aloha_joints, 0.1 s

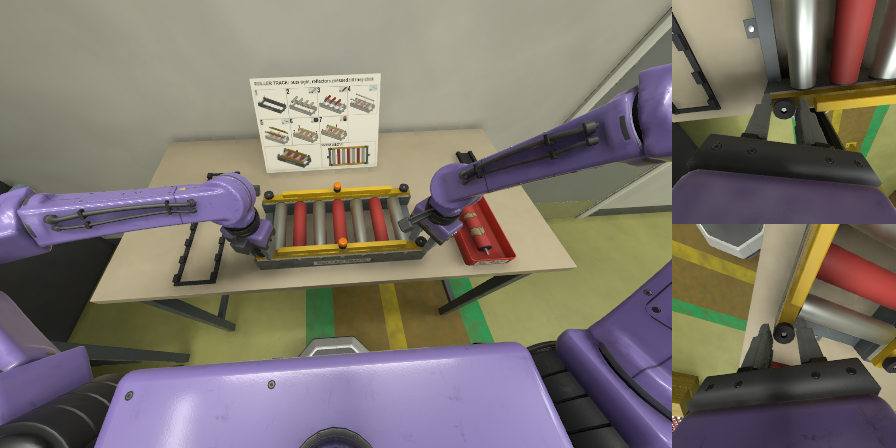R joints 160 11 4 132 -15 -36 90, 381 -243 100, 0 0 -100, 86 50 0, 35. L joints 113 55 63 130 -58 -90 -99, 379 167 100, 0 0 -100, -30 -95 0, 35. Torso joints 760. Base. Head -4 57. Camera 120 -4 612, 54 -4 -84, -6 -100 0
[1.976, 0.951, 1.103, 2.271, -1.006, -1.575, -1.726, 0.37, 2.790, 0.192, 0.070, 2.299, -0.255, -0.622, 1.564, 0.37, 0.760, 0.000, 0.000, 0.000, -0.065, 1.000]

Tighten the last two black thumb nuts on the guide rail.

[2.060, 0.927, 1.020, 2.273, -0.999, -1.513, -1.172, 0.37, 2.776, 0.332, 0.116, 2.301, -0.485, -0.695, 1.203, 0.37, 0.760, 0.000, 0.000, 0.001, -0.065, 1.000]
